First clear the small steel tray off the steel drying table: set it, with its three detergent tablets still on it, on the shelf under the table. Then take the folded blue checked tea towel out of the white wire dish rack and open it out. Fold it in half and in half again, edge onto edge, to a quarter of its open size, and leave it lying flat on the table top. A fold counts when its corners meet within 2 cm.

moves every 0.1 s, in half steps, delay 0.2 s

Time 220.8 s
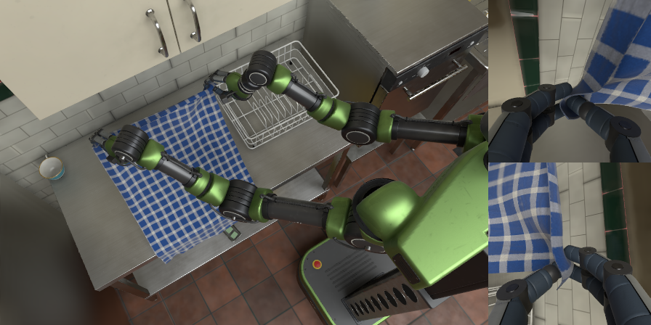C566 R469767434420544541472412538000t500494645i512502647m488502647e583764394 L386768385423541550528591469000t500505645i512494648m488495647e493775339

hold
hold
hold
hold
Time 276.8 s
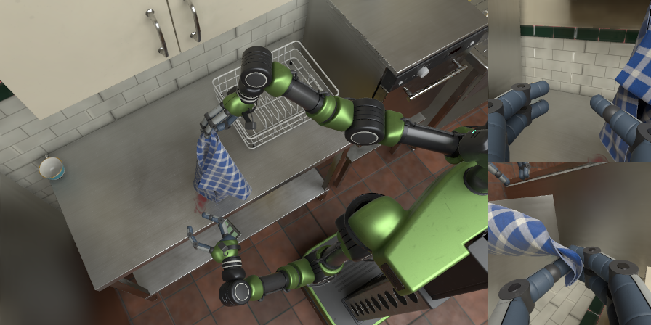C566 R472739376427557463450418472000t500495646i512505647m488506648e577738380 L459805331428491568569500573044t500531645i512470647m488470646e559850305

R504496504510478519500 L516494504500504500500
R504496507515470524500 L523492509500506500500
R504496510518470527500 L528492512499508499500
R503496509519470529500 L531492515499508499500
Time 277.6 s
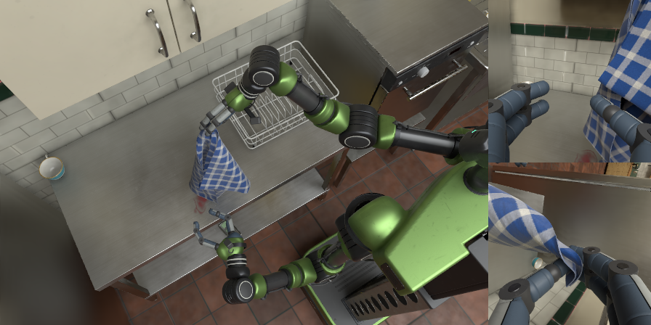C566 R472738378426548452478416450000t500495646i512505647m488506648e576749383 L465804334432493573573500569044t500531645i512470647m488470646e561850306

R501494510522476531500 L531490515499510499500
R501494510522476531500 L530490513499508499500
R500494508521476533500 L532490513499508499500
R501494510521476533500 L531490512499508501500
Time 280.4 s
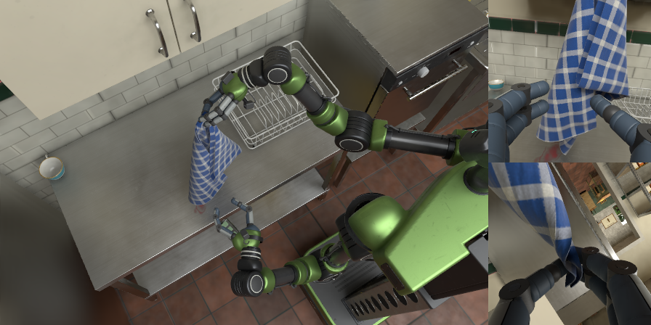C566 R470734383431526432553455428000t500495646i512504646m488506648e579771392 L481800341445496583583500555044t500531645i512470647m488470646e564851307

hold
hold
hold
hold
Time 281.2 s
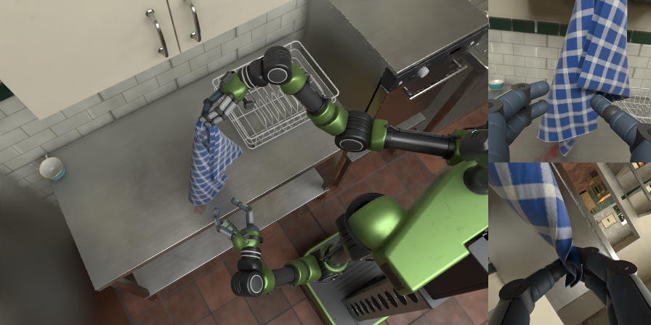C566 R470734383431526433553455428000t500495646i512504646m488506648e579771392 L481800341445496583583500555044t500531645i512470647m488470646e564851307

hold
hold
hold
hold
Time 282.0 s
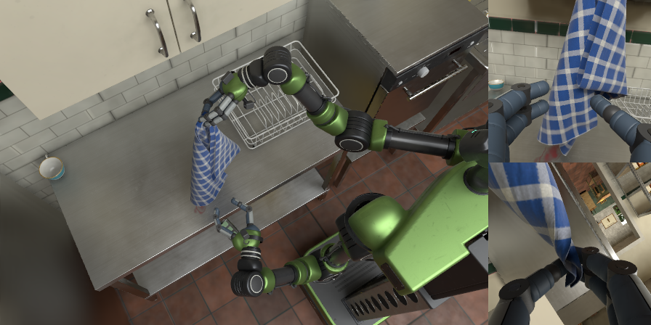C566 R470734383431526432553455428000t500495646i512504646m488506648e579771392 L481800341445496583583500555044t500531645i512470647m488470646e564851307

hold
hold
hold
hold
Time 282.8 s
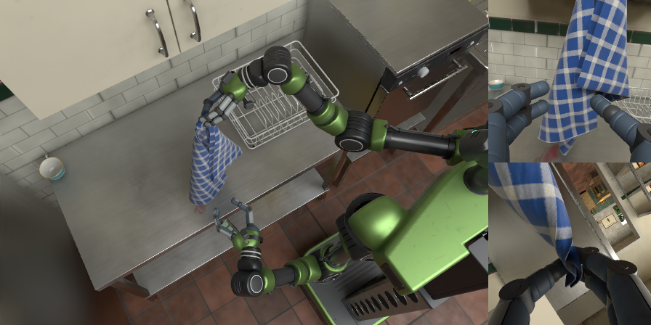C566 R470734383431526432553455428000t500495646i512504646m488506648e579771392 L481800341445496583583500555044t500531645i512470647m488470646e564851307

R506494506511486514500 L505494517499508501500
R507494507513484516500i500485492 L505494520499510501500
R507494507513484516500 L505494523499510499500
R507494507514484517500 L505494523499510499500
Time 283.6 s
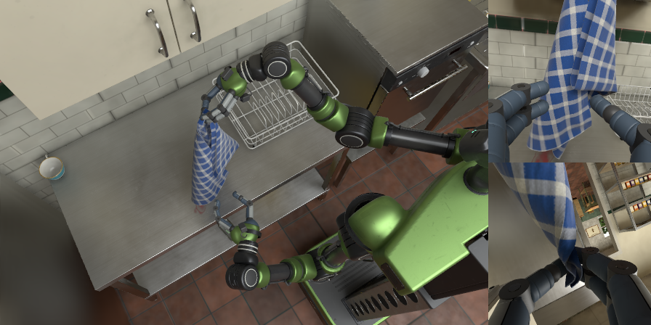C566 R471733385438525425569473433000t500495646i512503646m488506648e580771395 L482799348453498588588500547044t500531645i512470647m488470646e561850307

R507492507511486514500 L505494523499510501500
R506492506511486514500 L507494521500510500500
R506492506511488514500 L505494514500508500500
R507494504510488516500 L506496511500506500500
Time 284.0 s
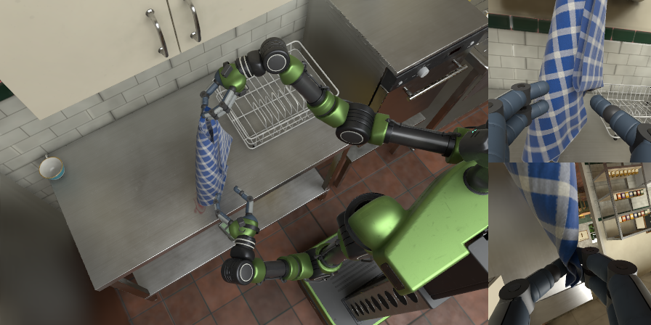C566 R471733386443526422577484439000t500495646i512503646m488506648e580770397 L482798352458498591591500542044t500531645i512470647m488470646e558850307

R506496503
hold
hold
R506498497501498501500
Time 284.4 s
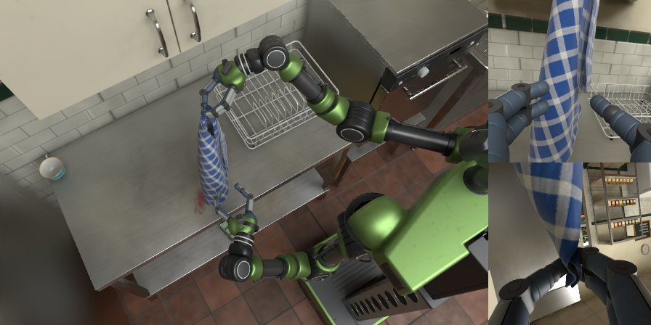C566 R472732387446526420582493443000t500495646i512503646m488506648e581769399 L482798354461498592592500539044t500531645i512470647m488470646e557850308

hold
R504498499
hold
hold
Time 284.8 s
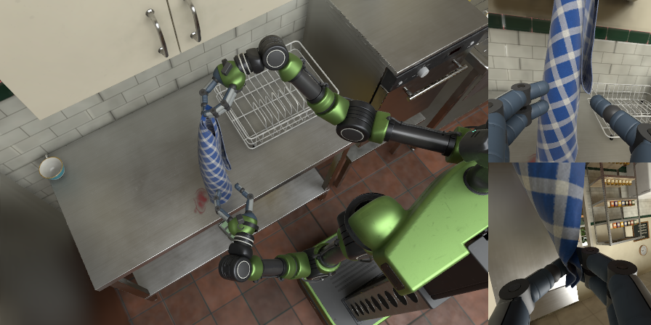C566 R472732387447526419582493444000t500495646i512503646m488506648e581769399 L482798354461498592592500539044t500531645i512470647m488470646e557850308

hold
hold
hold
hold
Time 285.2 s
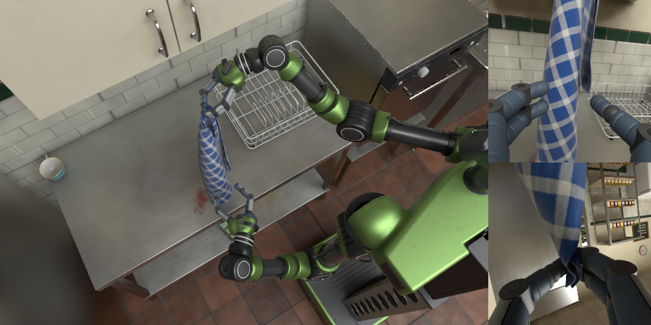C566 R472732387447526419582493444000t500495646i512503646m488506648e581769399 L482798354461498592592500539044t500531645i512470647m488470646e557850308

hold
hold
hold
hold
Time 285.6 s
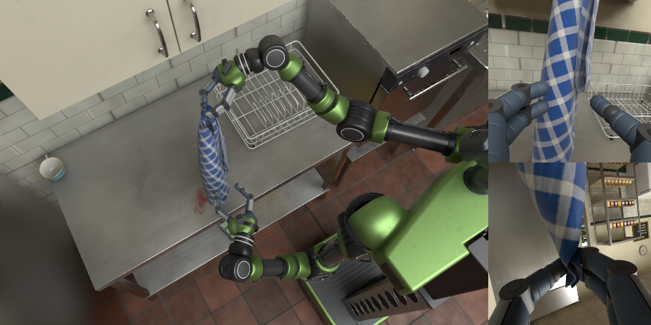C566 R472732387447526419582493444000t500495646i512503646m488506648e581769399 L482798354461498592592500539044t500531645i512470647m488470646e557850308

hold
hold
hold
hold
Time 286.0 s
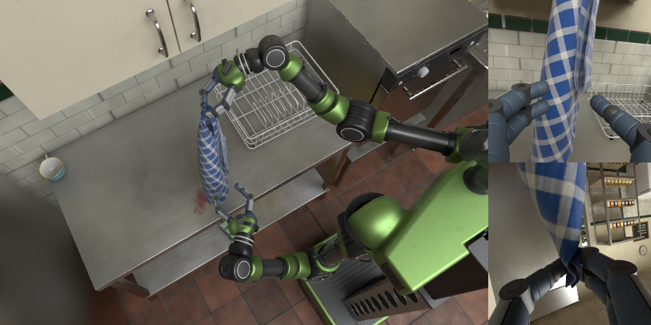C566 R472732387447526419582493444000t500495646i512503646m488506648e581769399 L482798354461498592592500539044t500531645i512470647m488470646e557850308

hold
hold
hold
hold
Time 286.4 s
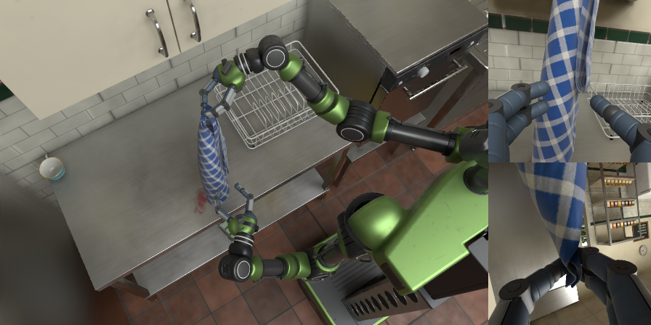C566 R472732387447526419582493444000t500495646i512503646m488506648e581769399 L482798354461498592592500539044t500531645i512470647m488470646e557850308

hold
hold
hold
hold
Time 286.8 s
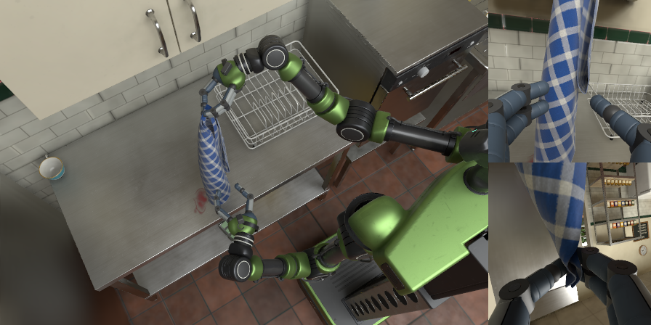C566 R472732387447526419582493444000t500495646i512503646m488506648e581769399 L482798354461498592592500539044t500531645i512470647m488470646e557850308

hold
hold
L505494514492502497500t500496500i500505500m500505500
L507490530483504494500
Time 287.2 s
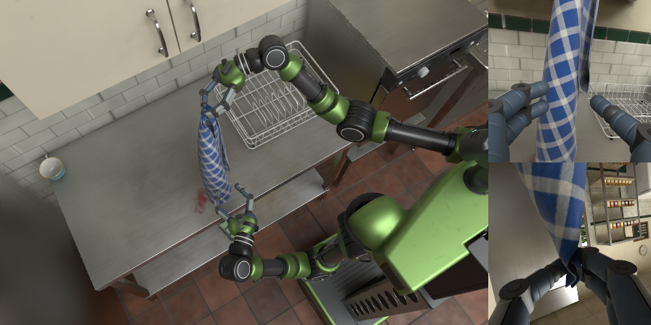C566 R472732387447526419582493444000t500495646i512503646m488506648e581769399 L482798354461498592592500539044t500531645i512470647m488470646e557850308

L506486547477506494500t500496500i500505500
R504498499 L506488552476506493500
L505490551477504494500t500491498i500506499m500506499
L504494544479500493500t500498500i500502500m500502500
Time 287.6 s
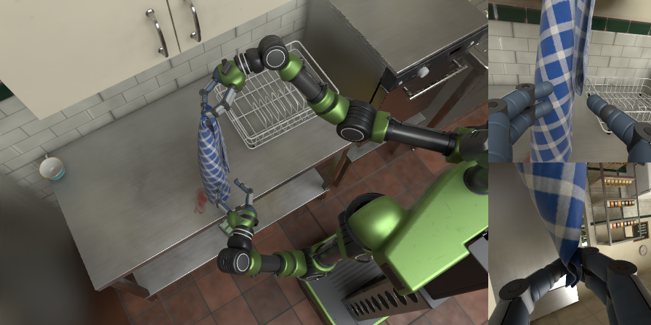C566 R472732387447526419582493444000t500495646i512503646m488506648e581769399 L483797359463507593593501537036t500527645i512475647m488475646e553849308

L501498538482498493500i500499500m500499500
L500500537482498493500t500503501
L500502537485500493500
L498502538485500493500
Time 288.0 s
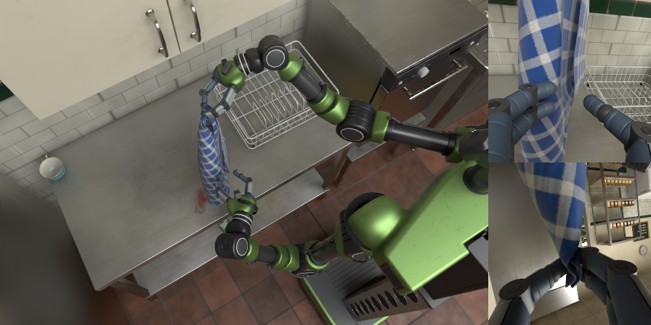C566 R472732387447526419582493444000t500495646i512503646m488506648e581769399 L483796367464521591593501536031t500524645i512477646m488477646e546847310

L497504537487498493500
L497504534489498494500
L500502523
hold
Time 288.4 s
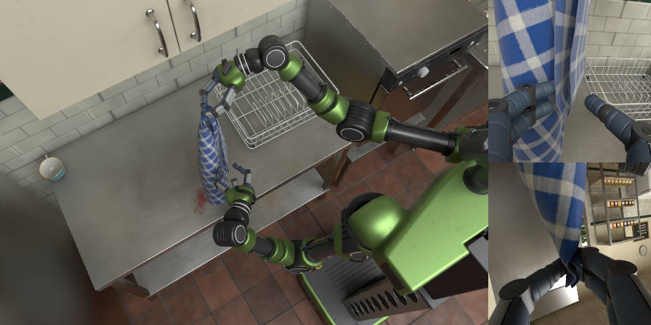C566 R472732387447526419582493444000t500495646i512503646m488506648e581769399 L482798374465530589593500536033t500525645i512475646m488475646e542846313

hold
hold
hold
hold
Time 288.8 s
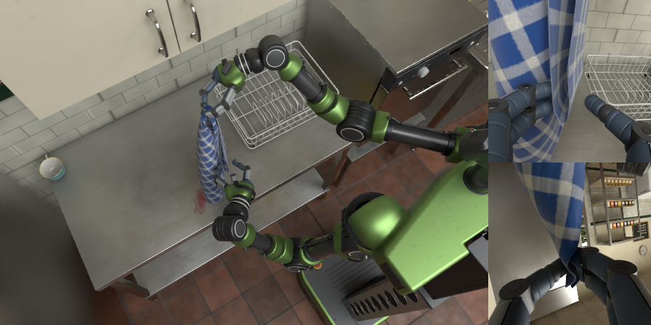C566 R472732387447526419582493444000t500495646i512503646m488506648e581769399 L482798376465532588593500537033t500525645i512475646m488475646e541845314

hold
hold
hold
hold
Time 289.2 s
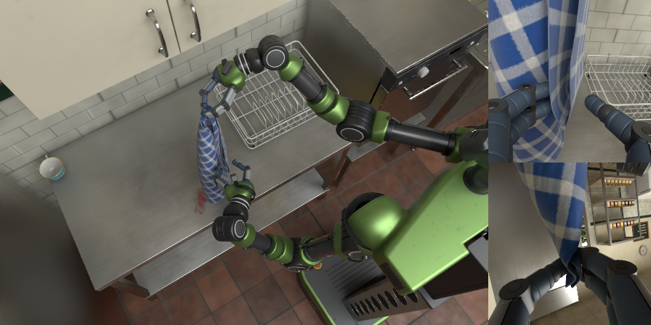C566 R472732387447526419582493444000t500495646i512503646m488506648e581769399 L482798376465532588593500537033t500525645i512475646m488475646e541845314

hold
hold
hold
hold
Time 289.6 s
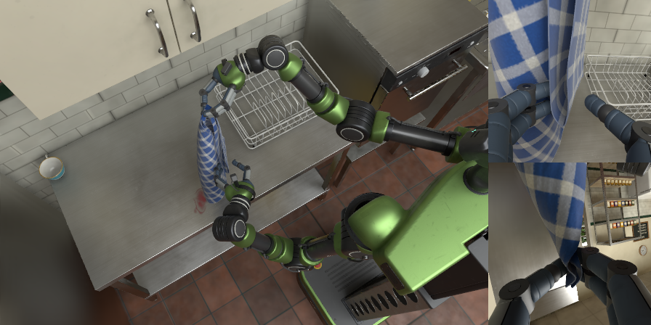C566 R472732387447526419582493444000t500495646i512503646m488506648e581769399 L482798376465532588593500537033t500525645i512475646m488475646e541845314

hold
hold
Lt500497500i500503500m500503500
Lt500496500i500505500m500504500
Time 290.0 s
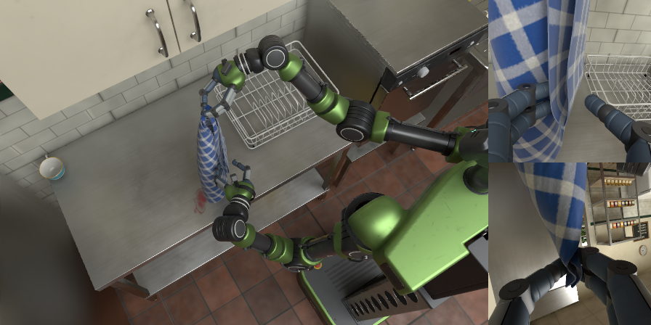C566 R472732387447526419582493444000t500495646i512503646m488506648e581769399 L482798376465532588593500537033t500525645i512475646m488475646e541845314

Lt500496500m500504500
Lt500496500i500505500m500504500
Lt500496500i500505500m500504500
Lt500496500i500505500m500504500
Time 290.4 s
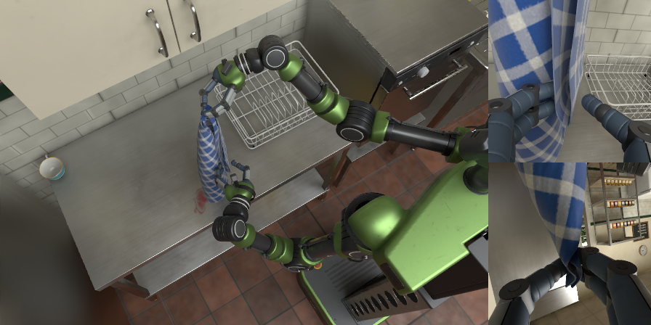C566 R472732387447526419582493444000t500495646i512503646m488506648e581769399 L482798376465532588593500537025t500521645i512480646m488479646e541845314

Lt500496500i500505500m500504500
Lt500496500i500505500m500504500
Lt500496500i500505500m500504500
Lt500496500i500505500m500504500
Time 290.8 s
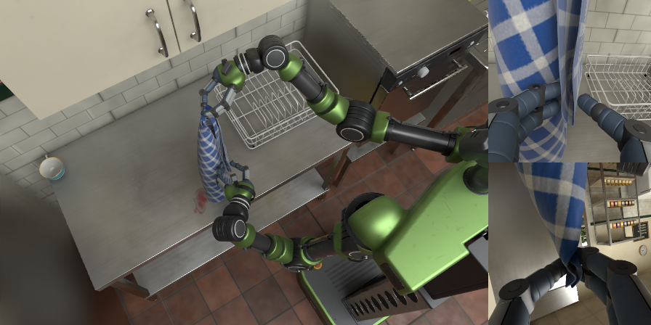C566 R472732387447526419582493444000t500495646i512503646m488506648e581769399 L482798376465532588593500537015t500517645i512485646m488483646e541845314

Lt500496500i500505500m500504500
Lt500496500i500505500m500504500
Lt500496500i500505500m500504500
Lt500496500i500505500m500504500
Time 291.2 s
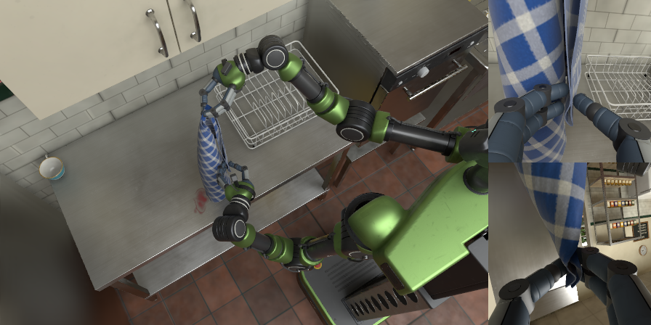C566 R472732387447526419582493444000t500495646i512503646m488506648e581769399 L482798376465532588593500537005t500512645i512491647m488488646e541845314

Lt500495500i500505500m500504500
Lt500494500i500506499m500505500
Lt500498499m500505500
Li500504498m500506499
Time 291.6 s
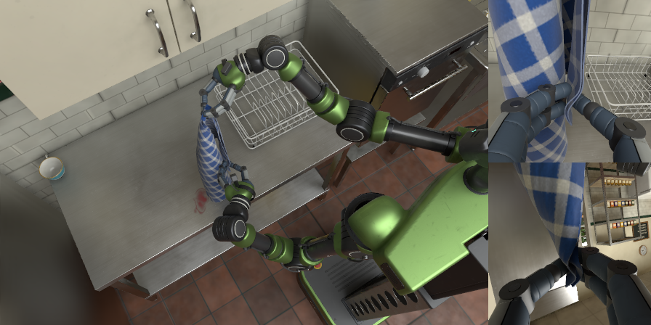C566 R472732387447526419582493444000t500495646i512503646m488506648e581769399 L482798376465532588593500537000t500510647i512494648m488491647e541845314

Lm500507499
Lt500494498i500505498m500504499
Lt500486494i500511495m500509496
Lt500478489i500517492m500514492
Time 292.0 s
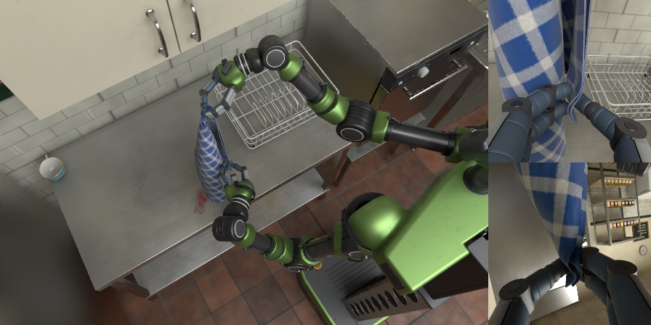C566 R472732387447526419582493444000t500495646i512503646m488506648e581769399 L482798376465532588593500537000t500512647i512494648m488494648e541845314

Lt500476487i500520490m500517491
Lt500476487m500516491
hold
hold
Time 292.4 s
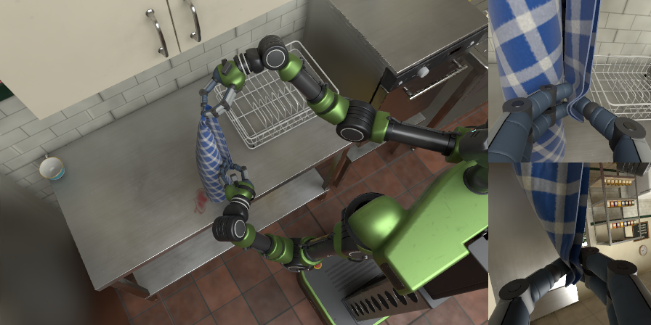C566 R472732387447526419582493444000t500495646i512503646m488506648e581769399 L482798376465532588593500537000t500510646i512495647m488496646e541845314

hold
hold
hold
hold
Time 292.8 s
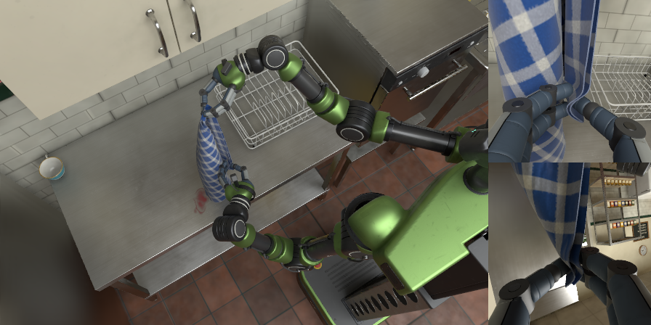C566 R472732387447526419582493444000t500495646i512503646m488506648e581769399 L482798376465532588593500537000t500509646i512495647m488496646e541845314

hold
hold
hold
hold
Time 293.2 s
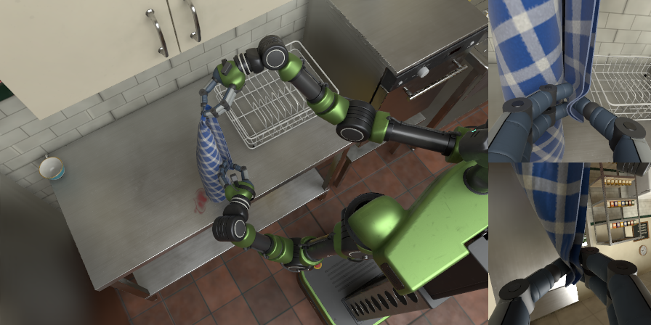C566 R472732387447526419582493444000t500495646i512503646m488506648e581769399 L482798376465532588593500537000t500509646i512495647m488496646e541845314

hold
R506498497500502500500 L501498499499500501500
R509498497493510496500 L496494493500500508500
R514500497486518491500 L489490486501500516500
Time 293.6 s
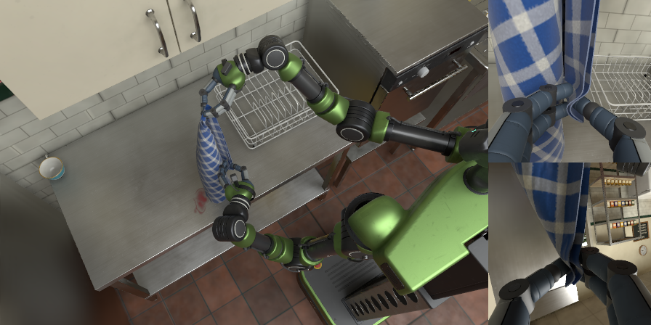C566 R472732387447526419582493444000t500495646i512503646m488506648e581769399 L482798376465532588593500537000t500509646i512495647m488496646e541845314

R517502497480524488500 L479486476501498524500
R520504497478524486500 L474482470501496527500
R521502496478524486500 L469480468501496530500
R523504497475524486500 L468478467500496531500
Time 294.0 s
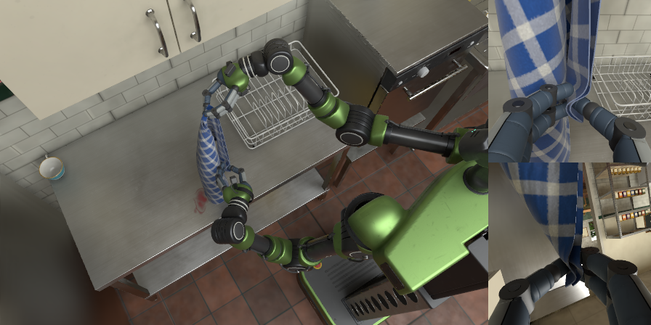C566 R473732387440522423576484436000t500495646i512504646m488506648e581774398 L479796373462528588592509537000t500509646i512496647m488496646e540845313

R523504497475526486500 L468480467500494531500
R521504496472528486500 L466480466498494530500
R521502496473528487500 L468480467498494530500
R523502495473528487500 L469478466498494530500
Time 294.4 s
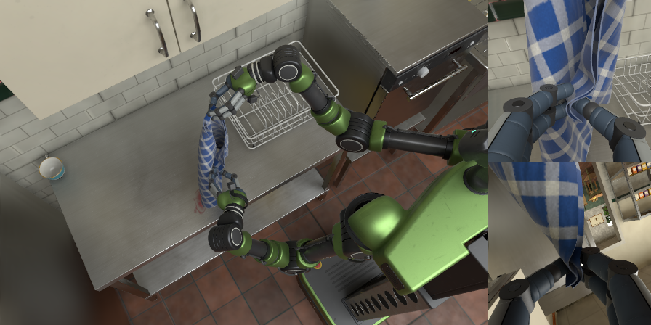C566 R476733387431517430564468430000t500495645i512504646m488505648e582780396 L473793368455521587588525540000t500509646i512496647m488496646e537844311

R523506495473530487500 L471478467500494531500
R524506493470532487500 L472478469498494530500
R523508492469530488500 L474476470497494531500
R524506490470528490500 L474476470497492531500
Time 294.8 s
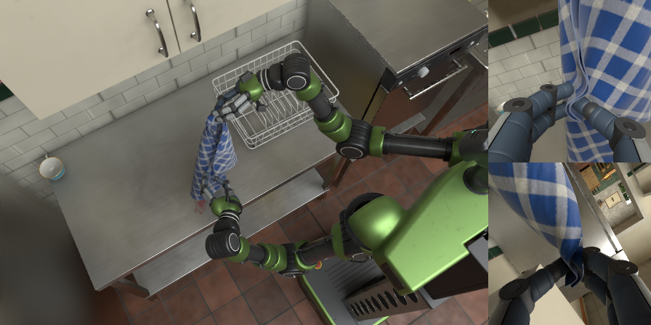C566 R479734387421512441548452426000t500495645i512505646m488505648e583786392 L467790362449513585582540542000t500509646i512496647m488496646e534843309

R524510490469528491500 L475474469495492532500
R524510488470528493500 L475472469494492531500
R526512486469530494500 L475470469493492532500
R527512485469530494500 L476468467491492534500
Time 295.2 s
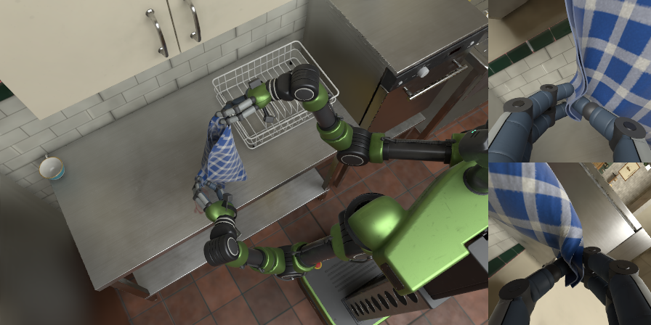C566 R482736386412508453532437430000t500495645i512505647m488504647e583791388 L461786357444505583571555544000t500509646i512496647m488496646e532842307

R530514482468528495500 L478468469490490535500
R530516482467528498500 L481466469488490534500
R531518481466526500500 L482464470488488534500
R531518481467528501500 L482464470488488534500
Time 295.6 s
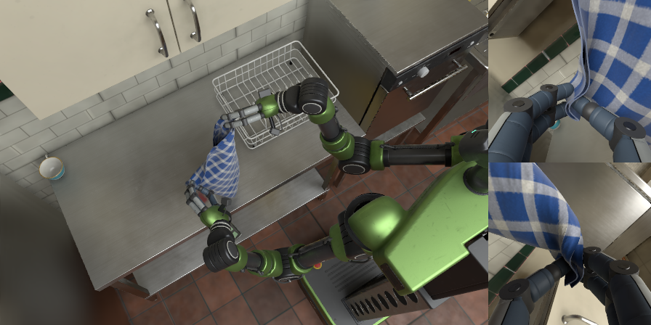C566 R486738383405503468518423438000t500496645i512506647m488504647e584796383 L457781352440499580557570544000t500509645i512496647m488496646e529840305

R530518479467528501500 L483464472487488535500
R530518479467528501500 L483464472485488534500
R530520476466528502500 L486466472484488532500
R529518478465530504500 L488468473485488531500
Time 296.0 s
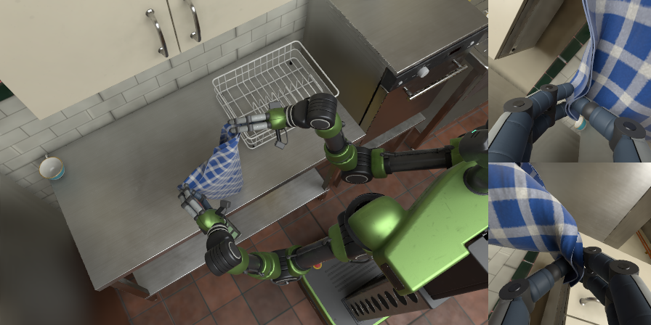C566 R490741381401498484509413452000t500496645i512506647m488503647e587803377 L453775347436492576539583541000t500509645i512496647m488496646e527839304

R527520476465528507500 L492470474485488531500
R529518475466528508500 L492470474488488531500
R533524471467524507500 L495468469487486532500
R537530461467522507500 L496468462487484532500
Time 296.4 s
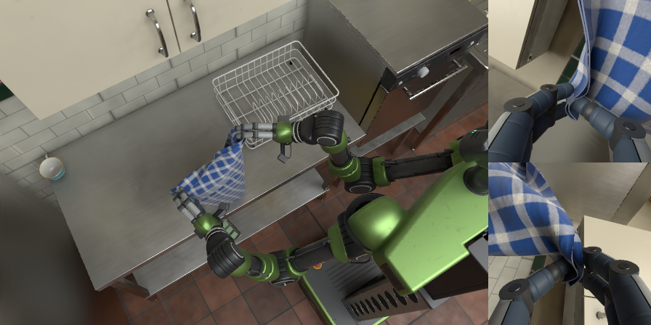C566 R494745377400495502505405470000t500496645i512506647m488503647e589808370 L450770342433487573520591535000t500509645i512496647m488496646e524837302

R546540444467518504500 L502466448485482534500
R553550431469514502500 L509470441484480532500
R553564426472510500500 L516486437484482527500
R548576431475508497500 L521506444483482520500
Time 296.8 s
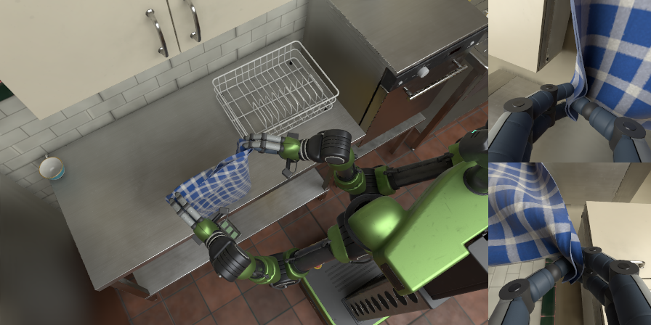C566 R500751371401493515505401488000t500496645i512506647m488503647e593814363 L449764335430479568499596529000t500509645i512496647m488496646e524837300

R536588448477508494500 L518536458481488510500
R523594466480508488500 L513562473482492501500
R513600482485508487500 L509582486483494494500
R507602490487508484500 L504592493485494490500
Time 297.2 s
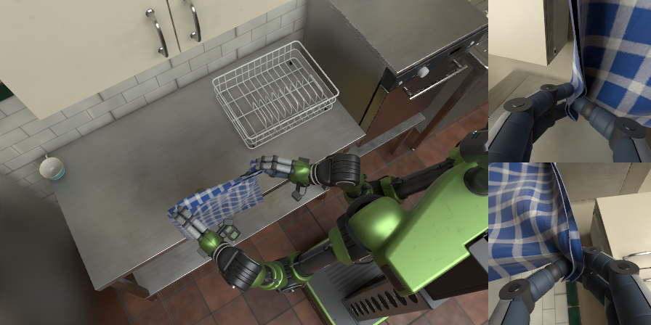C566 R507764360402498521503400502000t500496645i512507647m488503647e602822356 L452767326426478564487597518000t500509645i512496647m488496646e529839298

R507604493489506486500 L504596496486494489500
R506602494490506484500 L504596496486494486500
R507602496490504484500 L506598494487496484500
R504598496492502483500 L504594496490496484500
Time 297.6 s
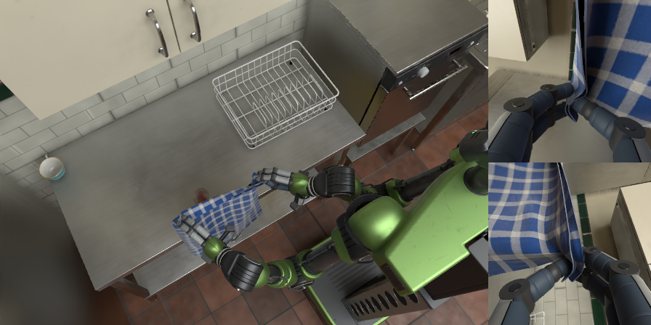C566 R508782358404508526495401510000t500496645i512507647m488503647e609829355 L452782325423488563492599509000t500509645i512496647m488496646e539844300

R506588497493500484500 L504584496490496487500
R504570499496500487500 L503566497489496491500
R504542499496500493500 L503540497490496496500
R504520499
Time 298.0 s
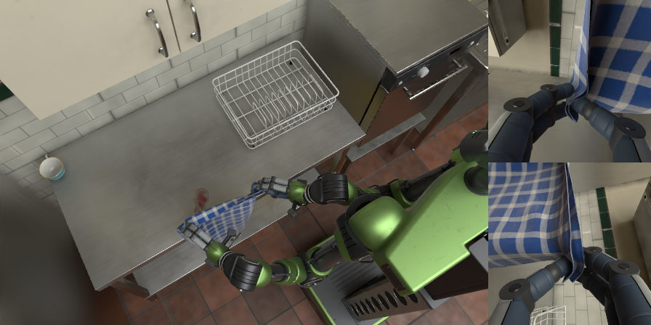C566 R509798358405518526485402515000t500496645i512507647m488503647e616834356 L452799324421499561500600502000t500509645i512496647m488496646e548848304

hold
hold
L503498500
hold
